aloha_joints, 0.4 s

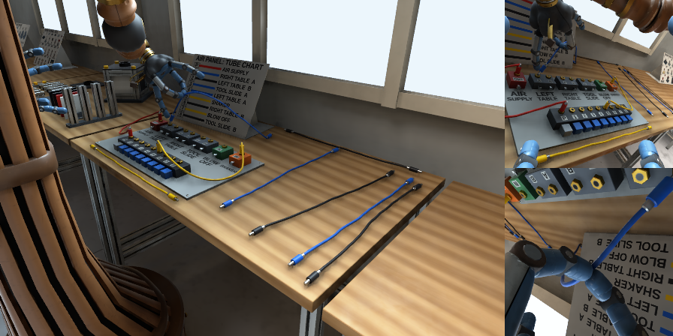R joints -47 27 -18 62 -29 -114 30, 514 125 161, 30 -64 -71, 91 42 0, 0, tips 0 -9 165, 115 0 177, 0 8 166, -116 0 177. L joints 13 -56 33 98 126 -90 33, 123 298 244, 84 -55 2, -19 -26 95, 195, tips 0 110 179, 110 0 179, 0 -109 179, -109 0 179. Torso joints 622. Camera -220 -1006 505, 63 64 -44, 72 -70 0
[0.229, -0.974, 0.574, 1.710, 2.196, -1.566, 0.584, 1.00, 0.000, 0.110, 0.179, 0.110, 0.000, 0.179, 0.000, -0.109, 0.179, -0.109, 0.000, 0.179, -0.812, 0.472, -0.321, 1.078, -0.513, -1.982, 0.528, 0.00, 0.000, -0.009, 0.165, 0.115, 0.000, 0.177, 0.000, 0.008, 0.166, -0.116, 0.000, 0.177, 0.622]

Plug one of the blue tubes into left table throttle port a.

[0.229, -0.974, 0.574, 1.710, 2.196, -1.566, 0.584, 1.00, 0.000, 0.110, 0.179, 0.110, 0.000, 0.179, 0.000, -0.110, 0.179, -0.110, 0.000, 0.179, -0.812, 0.472, -0.319, 1.065, -0.511, -1.971, 0.535, 0.00, 0.000, 0.003, 0.156, 0.116, 0.000, 0.177, 0.000, -0.009, 0.151, -0.116, 0.000, 0.177, 0.622]
